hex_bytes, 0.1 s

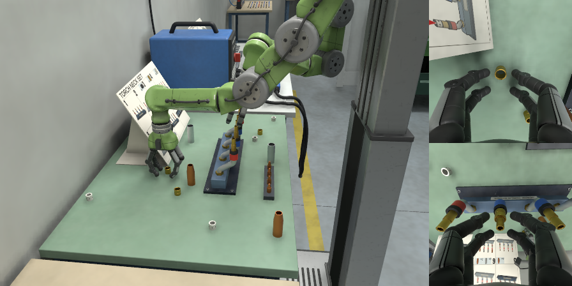R 55 499 1161, -29 96 4, -13 0 -99, 34, tips 18 -26 147, 18 25 147, -18 20 146, -18 -20 146. L -179 633 1053, 0 100 0, 98 0 -22, 37, tips 18 26 147, 18 -26 147, -18 -26 147, -18 26 147. Base. Camera 652, -1 45 89, 100 3 0

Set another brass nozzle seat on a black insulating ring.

800800800800800800B5B800800800800800800800800800800800800800800800800800800C7E8007E680080081A80080081A8008007E6800800800800
